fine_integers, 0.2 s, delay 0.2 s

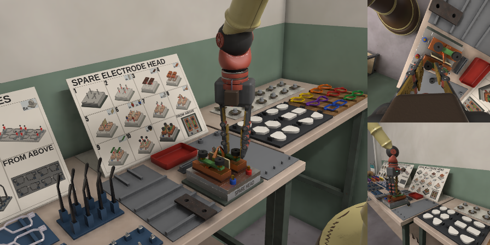R 572 54 925, 0 -1 -100, 59 81 -1, 32. Base. Camera -192 401 1342, 89 -25 -38, -29 -96 -5
57160,5444,92534,9700,29878,-124,3196,0,0,0

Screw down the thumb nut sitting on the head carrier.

57163,5434,92519,4387,31102,-148,1501,4,-2,1
